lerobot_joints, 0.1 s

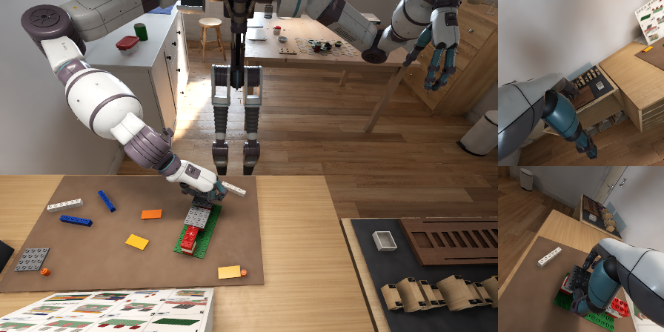R joints 91 46 -98 91 107 -42 -41, 690 -127 94, -5 3 -100, 28 96 1, 33, tips 23 21 138, 24 95 139, 9 55 81. L joints 8 59 45 127 71 -100 14, 455 544 412, 0 0 -100, -100 0 0, 119, tips 21 13 152, 30 -130 154, 6 -130 154. Torso joints 531. Base. Camera 1140 -51 748, -66 9 -74, 6 100 6
{"right_j1.pos": 91.0, "right_j2.pos": 46.3, "right_j3.pos": -97.5, "right_j4.pos": 91.2, "right_j5.pos": 107.2, "right_j6.pos": -42.5, "right_j7.pos": -41.3, "right_grip.pos": 28, "right_thumb_x.pos": 23.4, "right_thumb_y.pos": 21.2, "right_thumb_z.pos": 137.5, "right_index_x.pos": 23.9, "right_index_y.pos": 94.8, "right_index_z.pos": 138.5, "right_middle_x.pos": 8.7, "right_middle_y.pos": 55.1, "right_middle_z.pos": 81.3, "left_j1.pos": 8.5, "left_j2.pos": 59.4, "left_j3.pos": 44.6, "left_j4.pos": 127.0, "left_j5.pos": 70.7, "left_j6.pos": -100.2, "left_j7.pos": 13.7, "left_grip.pos": 100, "left_thumb_x.pos": 21.4, "left_thumb_y.pos": 13.5, "left_thumb_z.pos": 151.9, "left_index_x.pos": 29.9, "left_index_y.pos": -129.6, "left_index_z.pos": 153.6, "left_middle_x.pos": 5.7, "left_middle_y.pos": -130.1, "left_middle_z.pos": 154.5, "t1.pos": 530.9, "forward.pos": 0.0, "left.pos": 0.0, "turn_left.pos": 0.0}

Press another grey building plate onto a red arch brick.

{"right_j1.pos": 90.7, "right_j2.pos": 46.3, "right_j3.pos": -97.4, "right_j4.pos": 90.7, "right_j5.pos": 107.9, "right_j6.pos": -42.9, "right_j7.pos": -41.1, "right_grip.pos": 15, "right_thumb_x.pos": 23.5, "right_thumb_y.pos": 25.5, "right_thumb_z.pos": 136.6, "right_index_x.pos": 24.5, "right_index_y.pos": 90.2, "right_index_z.pos": 137.3, "right_middle_x.pos": 8.7, "right_middle_y.pos": 55.1, "right_middle_z.pos": 81.2, "left_j1.pos": 8.5, "left_j2.pos": 59.4, "left_j3.pos": 44.6, "left_j4.pos": 127.0, "left_j5.pos": 70.7, "left_j6.pos": -100.2, "left_j7.pos": 13.7, "left_grip.pos": 100, "left_thumb_x.pos": 21.4, "left_thumb_y.pos": 13.5, "left_thumb_z.pos": 151.9, "left_index_x.pos": 29.9, "left_index_y.pos": -129.6, "left_index_z.pos": 153.6, "left_middle_x.pos": 5.7, "left_middle_y.pos": -130.1, "left_middle_z.pos": 154.5, "t1.pos": 530.9, "forward.pos": 0.1, "left.pos": 0.0, "turn_left.pos": 0.0}
